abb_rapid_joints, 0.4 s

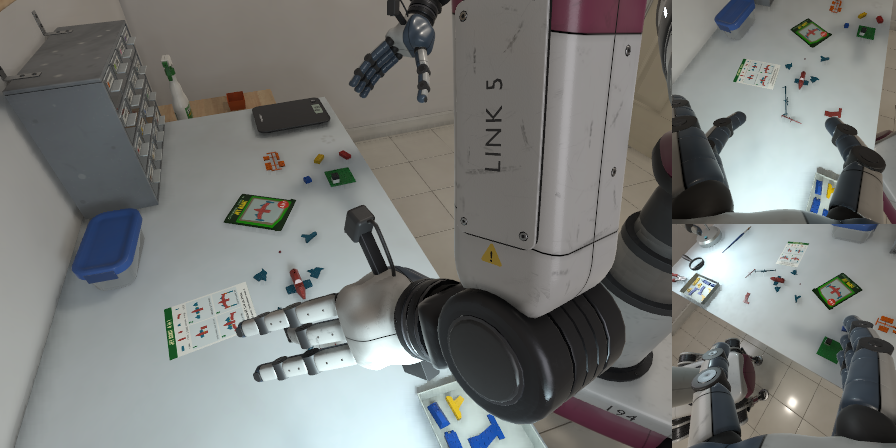R joints 132 23 24 100 31 -33 -16, 558 -59 986, 6 75 -66, 97 -19 -12, 126, tips 0 -75 145, 23 74 147, 0 74 147, -23 74 147. L joints 140 15 -50 134 -75 71 96, 417 422 959, 68 -28 -68, -45 -89 -10, 94, tips 0 59 145, 23 -102 130, 0 -52 147, -23 -102 130. Torso joints 205. Camera 290 632 1309, 37 -63 -68, -88 -48 -4
T_ROB_R: MoveAbsJ [132.3,22.7,24.0,100.1,31.1,-32.9,-15.5], vmax, fine, tool0;
T_ROB_R: g_MoveTo 126.1;
T_ROB_R: Set_thumb [0.0,-75.3,145.1];
T_ROB_R: Set_index [23.0,73.6,146.7];
T_ROB_R: Set_middle [0.0,73.6,146.7];
T_ROB_R: Set_ring [-23.0,73.6,146.7];
T_ROB_L: MoveAbsJ [140.0,15.5,-50.4,134.4,-75.1,70.7,96.0], vmax, fine, tool0;
T_ROB_L: g_MoveTo 93.7;
T_ROB_L: Set_thumb [0.0,59.1,145.5];
T_ROB_L: Set_index [23.0,-101.6,130.1];
T_ROB_L: Set_middle [0.0,-52.3,146.7];
T_ROB_L: Set_ring [-23.0,-101.6,130.2];
Set_torso [205.0];

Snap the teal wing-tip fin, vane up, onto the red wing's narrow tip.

T_ROB_R: MoveAbsJ [132.3,22.8,23.9,100.1,31.0,-33.0,-15.6], vmax, fine, tool0;
T_ROB_L: MoveAbsJ [137.2,-6.0,-35.6,136.4,-58.6,57.9,92.4], vmax, fine, tool0;
T_ROB_L: g_MoveTo 64.1;
T_ROB_L: Set_thumb [0.0,46.5,145.4];
T_ROB_L: Set_index [23.0,-103.0,129.2];
T_ROB_L: Set_middle [0.0,-32.9,146.6];
T_ROB_L: Set_ring [-23.0,-103.0,129.2];
